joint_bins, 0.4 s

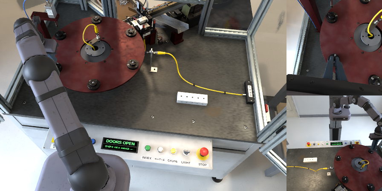R joints -36 55 58 -10 54 41, 585 327 1011, 26 1 -96, 0 -100 -1, 8. Torso joints 905. Camera -92 -160 1907, 52 5 -85, 12 -99 1

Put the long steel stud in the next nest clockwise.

128 128 129 128 127 128 11 128
